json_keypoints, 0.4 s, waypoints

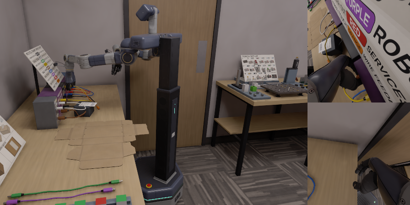R 539 -119 180, 8 39 -92, 32 -88 -34, 24, tips 14 27 125, 24 66 125, 7 66 125, -10 40 66, -21 39 60. L 630 307 124, 34 -25 -90, 67 -61 42, 12, tips 14 -32 124, 23 -59 126, 6 -59 126, -10 -43 56, -22 -42 51. Base. Camera -892 1422 667, 50 -79 -35, -84 -54 2
{"right": {"points": [529.5, -165.2, 289.8, 532.1, -99.4, 187.1, 546.3, -138.4, 171.9], "thumb": [14.4, 27.0, 124.5], "index": [24.2, 66.1, 125.2], "middle": [6.7, 66.3, 125.0], "ring": [-9.8, 39.8, 66.0], "little": [-21.1, 38.7, 59.9]}, "left": {"points": [588.7, 337.4, 232.4, 640.8, 297.4, 130.7, 619.2, 316.9, 117.0], "thumb": [13.7, -31.7, 124.1], "index": [22.9, -58.5, 125.9], "middle": [6.3, -59.2, 125.6], "ring": [-10.5, -43.0, 56.2], "little": [-21.9, -42.1, 50.8]}, "base": [0.0, 0.0, 0.000]}

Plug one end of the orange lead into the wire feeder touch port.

{"right": {"points": [530.5, -165.6, 289.6, 532.5, -99.8, 186.8, 546.8, -139.0, 171.6], "thumb": [13.7, 25.8, 124.6], "index": [24.7, 66.3, 125.2], "middle": [7.1, 66.7, 125.0], "ring": [-9.8, 40.8, 65.8], "little": [-20.9, 38.6, 60.0]}, "left": {"points": [588.6, 336.8, 232.2, 644.6, 293.2, 133.0, 615.2, 319.8, 114.4], "thumb": [13.7, -26.3, 124.0], "index": [22.2, -66.3, 125.8], "middle": [7.0, -67.0, 125.4], "ring": [-10.5, -41.0, 59.2], "little": [-21.9, -40.1, 53.8]}, "base": [-0.4, 0.1, 0.000]}
